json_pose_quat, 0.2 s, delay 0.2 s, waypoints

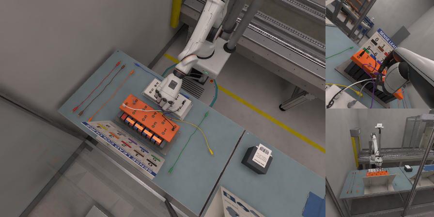R 608 21 166, 36 -9 -93, 93 8 36, 0, tips 24 51 155, 26 77 158, 9 64 89, -14 61 80, -31 59 73. Base. Camera 942 165 1113, -32 -14 -94, -54 84 5
{"arm": {"position": [0.608, 0.021, 0.166], "rotation": [0.168, 0.671, 0.716, 0.092], "gripper": 0.000, "thumb": [0.024, 0.051, 0.155], "index": [0.026, 0.077, 0.158], "middle": [0.009, 0.064, 0.089], "ring": [-0.014, 0.061, 0.080], "little": [-0.031, 0.059, 0.073]}, "base": [0.000, 0.000, 0.000]}

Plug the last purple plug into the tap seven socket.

{"arm": {"position": [0.629, -0.021, 0.181], "rotation": [0.250, 0.664, 0.704, 0.045], "thumb": [0.025, 0.058, 0.153], "index": [0.027, 0.071, 0.154], "middle": [0.009, 0.064, 0.090], "ring": [-0.014, 0.062, 0.079]}}
